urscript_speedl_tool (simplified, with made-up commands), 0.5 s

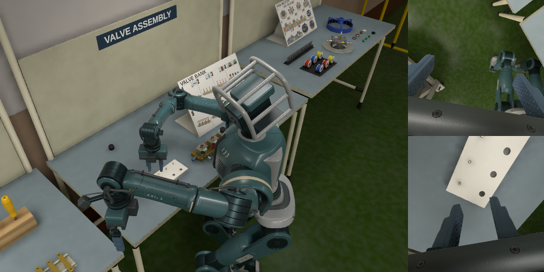R -206 1108 1057, 0 100 1, 100 0 -3, 38. L -219 850 583, 0 100 0, 6 0 100, 110. Base. Camera 2039, 0 66 75, 100 0 0

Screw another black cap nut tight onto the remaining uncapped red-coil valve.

right: speedl(in_tool([0.000, 0.000, 0.000, 0.00, 0.00, 0.00]), a=5)
right: rq_move(166)
left: speedl(in_tool([0.000, 0.000, 0.000, 0.00, 0.00, 0.00]), a=5)
left: rq_move(0)
set_base([0.104, 0.124, 0.043])
